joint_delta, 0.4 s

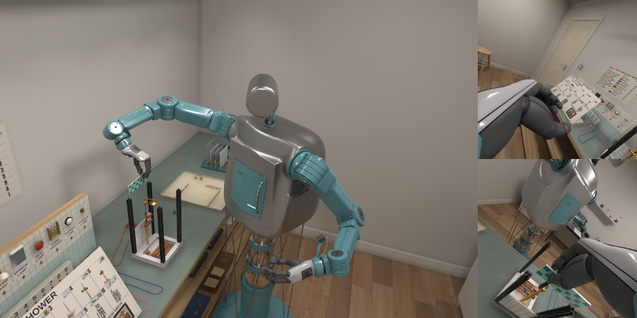R joints 111 57 -117 76 143 -93 -107, 419 -333 366, -5 8 -100, -52 85 9, 0, tips 15 39 124, 22 53 125, 4 54 125. L joints -41 12 43 126 108 -57 5, 268 315 281, 36 -89 -26, -93 -38 0, 31, tips 15 -23 125, 21 -70 125, 4 -70 125. Torso joints 423. Base. Camera 926 907 1125, -57 -69 -46, -79 61 6

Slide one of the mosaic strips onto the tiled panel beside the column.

R498513500528482530505500t502512496i499492497m500495498 L500500500500500500500499t500500500m500500500 B500500500
